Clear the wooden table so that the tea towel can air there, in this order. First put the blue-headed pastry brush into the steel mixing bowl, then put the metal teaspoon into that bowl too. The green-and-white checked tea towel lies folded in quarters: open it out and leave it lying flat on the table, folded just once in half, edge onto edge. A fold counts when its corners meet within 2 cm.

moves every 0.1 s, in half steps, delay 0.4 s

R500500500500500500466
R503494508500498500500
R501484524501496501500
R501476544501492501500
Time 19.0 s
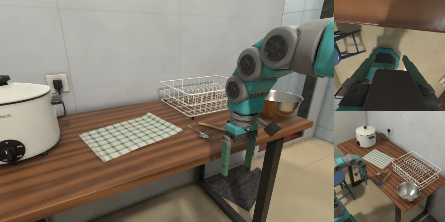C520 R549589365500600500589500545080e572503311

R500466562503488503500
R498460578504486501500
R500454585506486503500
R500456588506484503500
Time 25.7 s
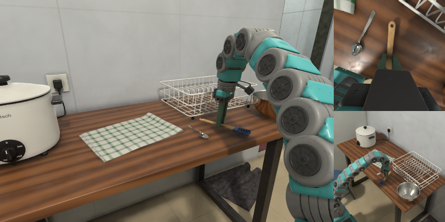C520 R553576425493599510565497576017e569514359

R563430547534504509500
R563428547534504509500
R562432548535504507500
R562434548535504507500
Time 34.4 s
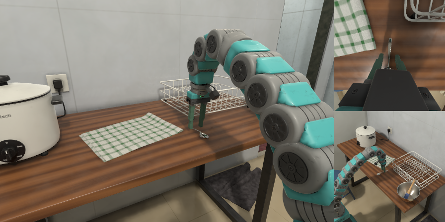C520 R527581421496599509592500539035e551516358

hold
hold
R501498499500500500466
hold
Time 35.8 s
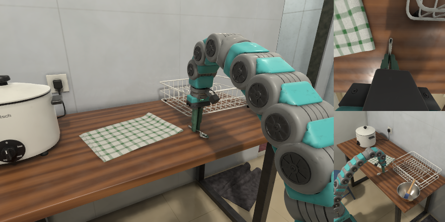C520 R527584421496600509592500539006e551516358

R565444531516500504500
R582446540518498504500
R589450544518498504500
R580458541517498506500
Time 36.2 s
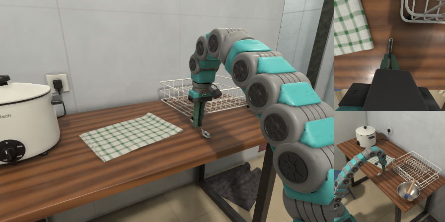C520 R531576423495599512592500539008e554514358

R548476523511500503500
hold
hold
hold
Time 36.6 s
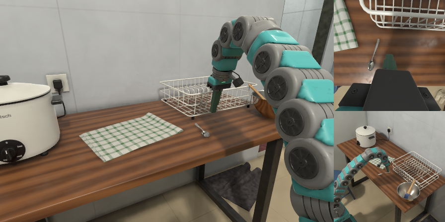C520 R549565432491596525592498540000e566511357

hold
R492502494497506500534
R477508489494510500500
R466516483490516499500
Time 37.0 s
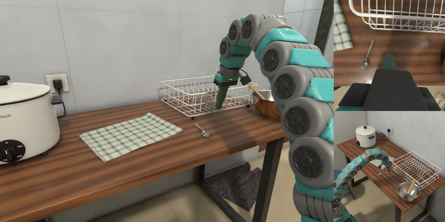C520 R551565433491596527592497540000e567511356

R460518480487522499500
R458520480489526500500
R459518481490526501500
R462520481493524501500
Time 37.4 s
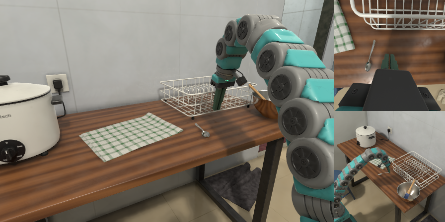C520 R547567431494597523594498533013e563512357

R463526483496518501500
R470530484493510501500
R479530487490504499500
R489520494493500499500
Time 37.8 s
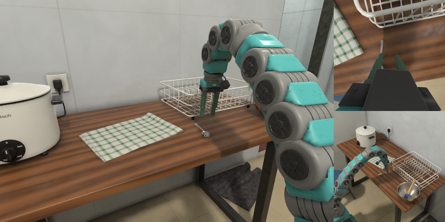C520 R536573427498599516599500513034e556514359

R497506497
hold
hold
R500504500499494499500
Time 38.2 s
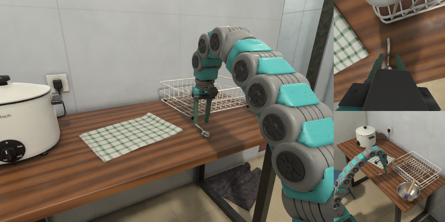C520 R532578425499599512600500510034e552516360

R500510500499488499500
R501514499500488500500
R501516499500492500500
R501518499
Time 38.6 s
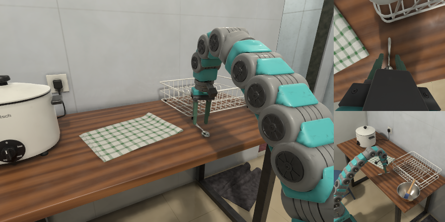C520 R532579425499599511599500513034e552516360

R501520499500498500500
R503510497
R501502499
hold
